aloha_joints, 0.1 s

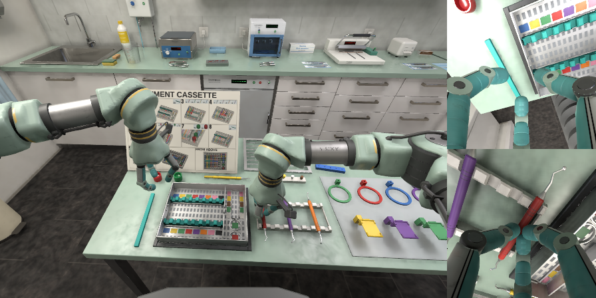R joints 86 31 -100 108 -127 95 143, 458 -117 29, 0 0 -100, 5 100 0, 3, tips 0 -11 147, 6 6 147, -6 6 147. L joints 94 39 -92 103 -122 109 -53, 497 184 134, -1 0 -100, 14 -99 0, 36, tips 0 26 147, 23 -13 147, -23 -13 146. Torso joints 411. Base. Head 0 40. Camera 112 1 572, 76 0 -65, 0 -100 0
[1.641, 0.672, -1.605, 1.793, -2.129, 1.908, -0.929, 0.25, 0.000, 0.026, 0.147, 0.023, -0.013, 0.147, -0.023, -0.013, 0.146, 1.498, 0.538, -1.750, 1.889, -2.211, 1.661, 2.493, 0.02, 0.000, -0.011, 0.147, 0.006, 0.006, 0.147, -0.006, 0.006, 0.147, 0.411, 0.000, 0.000, 0.000, -0.001, 0.700]

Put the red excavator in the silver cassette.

[1.640, 0.674, -1.604, 1.795, -2.130, 1.908, -0.928, 0.25, 0.000, 0.027, 0.147, 0.023, -0.013, 0.147, -0.022, -0.013, 0.146, 1.545, 0.529, -1.729, 1.906, -2.177, 1.701, 2.490, 0.00, 0.000, -0.005, 0.144, 0.000, 0.000, 0.143, 0.000, 0.000, 0.143, 0.411, 0.000, 0.000, 0.000, -0.001, 0.700]
